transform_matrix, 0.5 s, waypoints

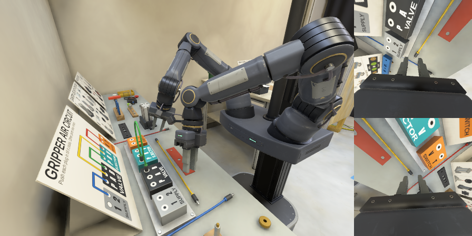R 560 -177 102, 18 -32 -93, 83 -46 32, 26. L 566 130 102, 26 30 -92, -89 -31 -35, 25. Base. Camera 772 477 468, -40 -81 -42, -89 45 -4
right matrix: 0.535 0.826 0.180 0.560 0.825 -0.464 -0.322 -0.177 -0.183 0.320 -0.929 0.102; gripper: 0.026
left matrix: 0.385 -0.886 0.257 0.566 -0.904 -0.305 0.300 0.130 -0.188 -0.348 -0.919 0.102; gripper: 0.025
base: 0.000 0.000 0.000

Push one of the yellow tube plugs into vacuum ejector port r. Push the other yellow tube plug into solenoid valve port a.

right matrix: 0.071 0.997 0.020 0.558 0.856 -0.051 -0.514 -0.209 -0.511 0.054 -0.858 0.077
left matrix: -0.096 -0.987 0.128 0.569 -0.852 0.148 0.502 0.156 -0.514 -0.061 -0.856 0.077
